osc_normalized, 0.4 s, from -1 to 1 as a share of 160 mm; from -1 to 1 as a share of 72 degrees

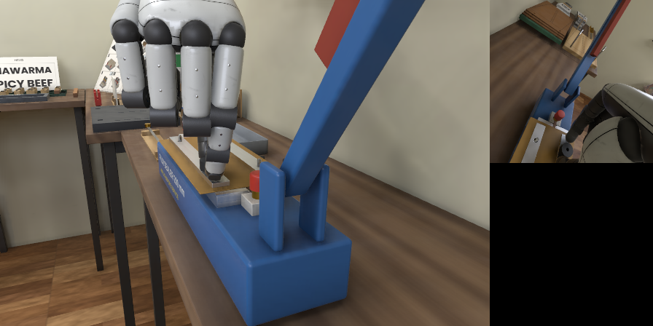R 517 -165 101, 0 0 -100, -19 -98 0, 12, tips 22 43 176, 22 91 178, 9 62 105, -14 57 94, -30 55 84. Base. Camera 411 -507 205, 37 88 -31, 92 -39 0

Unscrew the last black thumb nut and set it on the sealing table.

[0.000, 0.000, 0.000, 0.000, 0.000, 0.000, 0.94, 0.002, 0.030, 0.000, 0.002, -0.035, 0.001, 0.000, 0.000, 0.000, 0.000, 0.000, 0.000, 0.000, 0.000, 0.000, 0.000, 0.000, 0.000]
